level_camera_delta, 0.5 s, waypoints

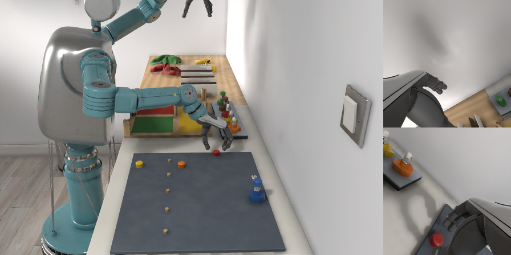R 84 606 1200, 3 100 0, 100 -3 3, 41, tips 15 19 124, 21 75 125, 4 75 125. L 24 238 1756, 0 100 0, -97 0 -25, 96, tips 15 12 123, 21 -106 124, 4 -106 125. Base. Camera 652, 0 41 91, 100 0 0

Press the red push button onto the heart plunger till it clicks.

R500511499500500500499t500500500i500500500m500500500 L500500500 B500500500
